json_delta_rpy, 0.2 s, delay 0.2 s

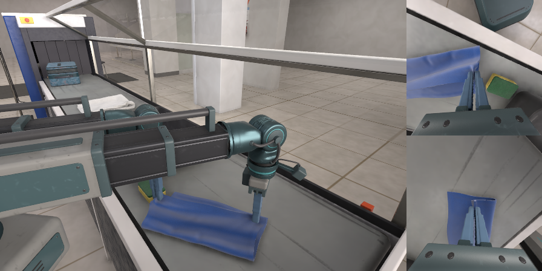R 326 -683 86, 0 0 -100, -96 27 0, 3. L 374 -402 87, 0 -1 -100, 28 96 -1, 4. Camera -139 -611 529, 90 13 -42, 13 -99 -1

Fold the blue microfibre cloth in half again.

{"right": {"position": {"x": 3.7, "y": -1.3, "z": 0.1}, "grip": 0.00}, "left": {"position": {"x": 5.0, "y": -1.2, "z": 0.2}, "grip": 0.00}}
